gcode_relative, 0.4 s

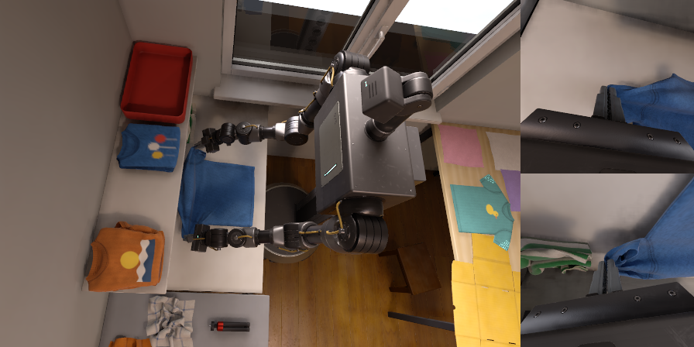R 579 -225 62, 69 5 -72, -28 94 -20, 4. L 580 222 62, 68 -5 -73, -7 -100 0, 3. Base. Camera 443 387 1434, -12 -34 -93, -99 -4 14

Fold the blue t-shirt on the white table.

T1 G91 G1 X11.0 Y0.1 Z-24.4 A-0.4 B5.4 C-0.4 S0.0
T2 G91 G1 X10.1 Y-1.6 Z-23.4 A0.5 B4.5 C-0.1 S0.0
